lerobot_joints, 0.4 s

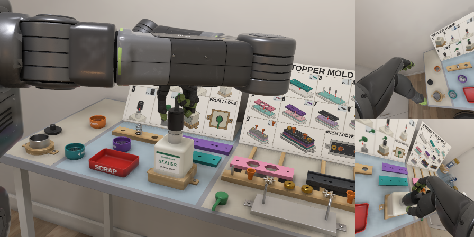R joints 78 83 -80 133 50 -98 103, 357 -407 188, 0 0 -100, 58 -82 0, 51, tips 15 14 125, 24 80 125, 6 80 125, -10 40 66, -22 39 59. L joints 102 -8 -50 69 46 -115 57, 498 -81 471, 0 0 -100, -100 0 0, 96, tips 15 12 123, 21 -106 124, 4 -106 125, -13 -107 122, -28 -104 102. Torso joints 321. Camera -523 -413 516, 93 0 -36, 2 -100 5
{"right_j1.pos": 78.1, "right_j2.pos": 83.2, "right_j3.pos": -80.1, "right_j4.pos": 133.4, "right_j5.pos": 50.5, "right_j6.pos": -98.0, "right_j7.pos": 102.7, "right_grip.pos": 53, "right_thumb_x.pos": 15.3, "right_thumb_y.pos": 13.9, "right_thumb_z.pos": 124.5, "right_index_x.pos": 23.6, "right_index_y.pos": 80.0, "right_index_z.pos": 125.2, "right_middle_x.pos": 6.2, "right_middle_y.pos": 79.9, "right_middle_z.pos": 125.2, "right_ring_x.pos": -10.2, "right_ring_y.pos": 40.0, "right_ring_z.pos": 65.9, "right_little_x.pos": -21.6, "right_little_y.pos": 38.6, "right_little_z.pos": 59.2, "left_j1.pos": 102.3, "left_j2.pos": -7.9, "left_j3.pos": -50.1, "left_j4.pos": 68.7, "left_j5.pos": 46.0, "left_j6.pos": -115.2, "left_j7.pos": 56.8, "left_grip.pos": 100, "left_thumb_x.pos": 15.0, "left_thumb_y.pos": 12.0, "left_thumb_z.pos": 123.1, "left_index_x.pos": 21.1, "left_index_y.pos": -105.6, "left_index_z.pos": 124.2, "left_middle_x.pos": 4.0, "left_middle_y.pos": -106.2, "left_middle_z.pos": 125.3, "left_ring_x.pos": -12.6, "left_ring_y.pos": -106.9, "left_ring_z.pos": 121.5, "left_little_x.pos": -28.1, "left_little_y.pos": -104.4, "left_little_z.pos": 102.2, "t1.pos": 321.2}

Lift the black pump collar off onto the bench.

{"right_j1.pos": 78.1, "right_j2.pos": 83.2, "right_j3.pos": -80.1, "right_j4.pos": 133.4, "right_j5.pos": 50.5, "right_j6.pos": -98.0, "right_j7.pos": 102.7, "right_grip.pos": 37, "right_thumb_x.pos": 15.4, "right_thumb_y.pos": 21.7, "right_thumb_z.pos": 124.5, "right_index_x.pos": 23.6, "right_index_y.pos": 71.2, "right_index_z.pos": 125.2, "right_middle_x.pos": 6.2, "right_middle_y.pos": 71.0, "right_middle_z.pos": 125.2, "right_ring_x.pos": -10.3, "right_ring_y.pos": 39.9, "right_ring_z.pos": 65.5, "right_little_x.pos": -21.4, "right_little_y.pos": 38.6, "right_little_z.pos": 59.0, "left_j1.pos": 102.3, "left_j2.pos": -7.9, "left_j3.pos": -50.1, "left_j4.pos": 68.7, "left_j5.pos": 46.0, "left_j6.pos": -115.2, "left_j7.pos": 56.8, "left_grip.pos": 100, "left_thumb_x.pos": 15.0, "left_thumb_y.pos": 12.0, "left_thumb_z.pos": 123.1, "left_index_x.pos": 21.1, "left_index_y.pos": -105.6, "left_index_z.pos": 124.2, "left_middle_x.pos": 4.0, "left_middle_y.pos": -106.2, "left_middle_z.pos": 125.3, "left_ring_x.pos": -12.6, "left_ring_y.pos": -106.9, "left_ring_z.pos": 121.5, "left_little_x.pos": -28.1, "left_little_y.pos": -104.4, "left_little_z.pos": 102.2, "t1.pos": 321.2}
